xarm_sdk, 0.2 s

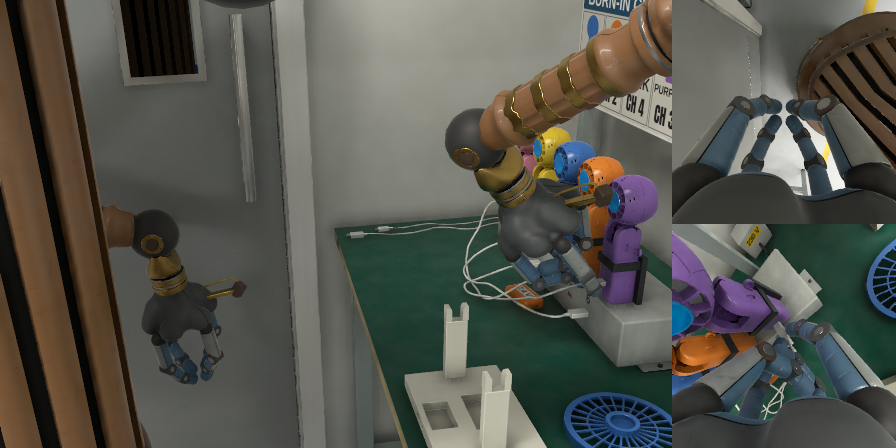R 621 -207 909, 54 -29 -79, -70 37 -61, 0, tips 0 35 114, 18 -1 181, 0 -7 139, -8 3 178. L 205 281 670, 16 0 -99, 34 -94 6, 16, tips 0 18 179, 18 0 178, 0 -18 179, -17 0 178. Base. Camera -193 -755 1386, 52 76 -38, 81 -58 -4
right.set_servo_cartesian([621.3, -207.1, 908.6, -142.4, -0.1, -118.3])
right.set_gripper_position(0)
right.move_thumb(0.0, 34.6, 114.4)
right.move_index(17.7, -0.8, 181.2)
right.move_middle(-0.5, -7.4, 139.3)
right.move_ring(-7.6, 3.2, 177.6)
left.set_servo_cartesian([204.8, 280.6, 670.5, 176.8, -8.5, 20.2])
left.set_gripper_position(69)
left.move_thumb(0.0, 17.5, 178.5)
left.move_index(17.5, 0.0, 178.5)
left.move_middle(0.0, -17.9, 178.9)
left.move_ring(-17.4, 0.0, 178.3)
base.move(0.0, 0.0, 0.0)

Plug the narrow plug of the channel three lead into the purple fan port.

right.set_servo_cartesian([624.4, -209.9, 908.6, -142.0, -0.2, -118.4])
right.move_thumb(0.0, 33.8, 118.9)
right.move_index(10.1, -5.8, 178.5)
right.move_middle(0.5, -13.2, 130.0)
right.move_ring(-0.3, -6.2, 173.3)
left.set_servo_cartesian([204.8, 280.3, 670.6, 176.8, -8.5, 20.2])
left.set_gripper_position(68)
left.move_thumb(0.0, 17.4, 178.5)
left.move_index(17.8, 0.0, 178.6)
left.move_middle(0.0, -17.8, 178.6)
left.move_ring(-17.7, 0.0, 178.4)
base.move(-0.1, 0.0, 0.0)
